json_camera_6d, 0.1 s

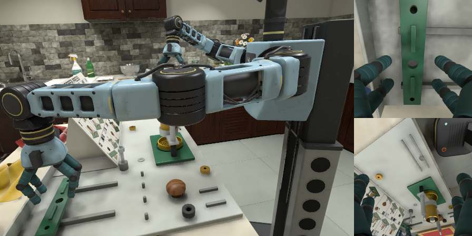R -24 -210 961, -4 99 10, 95 7 -31, 112, tips 18 -66 131, 19 66 131, -19 66 131, -19 -66 131. L -285 171 484, 5 94 34, 97 -12 19, 56, tips 19 36 131, 19 -36 131, -19 -36 131, -19 36 131. Base. Camera 377, -4 -94 -34
{"right": {"position": [-0.024, -0.210, 0.961], "rotation": [0.312, -0.082, 0.947, 0.949, 0.065, -0.307], "gripper": 0.112, "thumb": [0.018, -0.066, 0.131], "index": [0.019, 0.066, 0.131], "middle": [-0.019, 0.066, 0.131], "ring": [-0.019, -0.066, 0.131]}, "left": {"position": [-0.285, 0.171, 0.484], "rotation": [-0.219, -0.321, 0.921, 0.974, -0.123, 0.189], "gripper": 0.056, "thumb": [0.019, 0.036, 0.131], "index": [0.019, -0.036, 0.131], "middle": [-0.019, -0.036, 0.131], "ring": [-0.019, 0.036, 0.131]}, "base": [0.000, 0.000, 0.000]}

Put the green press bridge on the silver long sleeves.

{"right": {"position": [-0.024, -0.210, 0.961], "rotation": [0.312, -0.081, 0.947, 0.949, 0.065, -0.307], "gripper": 0.112, "thumb": [0.018, -0.066, 0.131], "index": [0.019, 0.066, 0.131], "middle": [-0.019, 0.066, 0.131], "ring": [-0.019, -0.066, 0.131]}, "left": {"position": [-0.285, 0.184, 0.488], "rotation": [-0.218, -0.321, 0.922, 0.975, -0.115, 0.191], "gripper": 0.057, "thumb": [0.019, 0.037, 0.131], "index": [0.019, -0.036, 0.131], "middle": [-0.019, -0.036, 0.131], "ring": [-0.019, 0.036, 0.131]}, "base": [0.000, 0.000, 0.000]}
